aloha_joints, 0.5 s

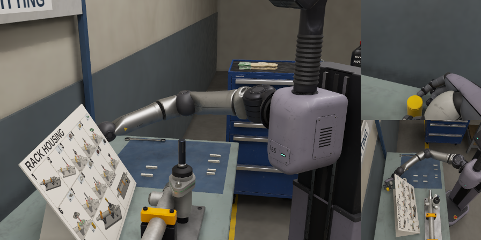R joints 73 65 95 67 84 21 -117, 657 -385 25, 48 53 -70, 74 -67 0, 23, tips 13 15 104, 13 64 105, 5 37 62, -8 34 55. Torso joints 734. Base. Camera 782 759 572, -41 -86 -31, -90 43 -1
[1.267, 1.134, 1.659, 1.177, 1.463, 0.371, -2.036, 0.28, 0.013, 0.015, 0.104, 0.013, 0.064, 0.105, 0.005, 0.037, 0.062, -0.008, 0.034, 0.055, 0.734, 0.000, 0.000, 0.000]

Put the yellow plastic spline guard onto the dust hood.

[1.272, 1.131, 1.657, 1.178, 1.453, 0.374, -2.025, 0.29, 0.013, 0.014, 0.104, 0.013, 0.064, 0.105, 0.005, 0.037, 0.063, -0.008, 0.034, 0.056, 0.734, 0.000, 0.000, 0.000]
